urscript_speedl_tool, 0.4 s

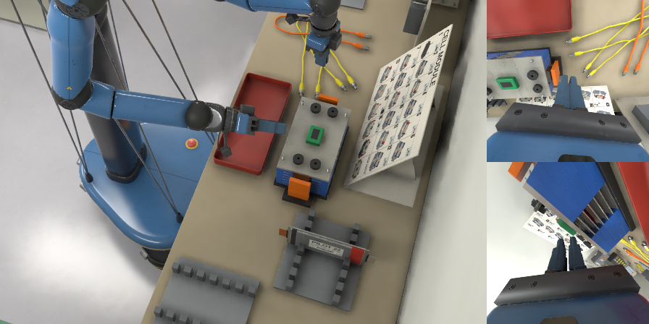R 75 1541 956, 98 21 -5, -13 76 64, 11. L 188 1479 1131, 5 100 -3, 55 0 83, 4. Base. Camera 1677, -1 87 48, 100 2 0

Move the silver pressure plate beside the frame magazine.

speedl(in_tool([0.003, 0.067, -0.017, 0.50, 0.19, -1.06]), a=5) # right
rq_move(226) # right
speedl(in_tool([0.000, 0.000, 0.000, 0.00, 0.00, 0.00]), a=5) # left
rq_move(236) # left
set_base([0.000, 0.000, 0.000])
